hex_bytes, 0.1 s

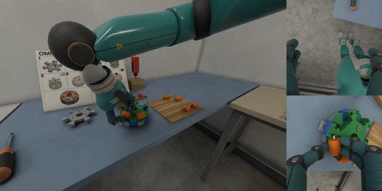R -62 205 277, 20 88 43, 45 -47 76, 17, tips 0 -17 145, 12 17 146, -12 17 146. L -346 -183 -52, 0 100 0, 76 0 64, 126, tips 0 75 145, 12 -74 147, -12 -74 147. Base. Head -40 26. Camera 269, 0 43 90, 100 0 0

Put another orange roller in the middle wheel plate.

8087F38088077DA7EBFFF800800800800800800800800800800800800800800800000800800800800800800800800800800800800800800
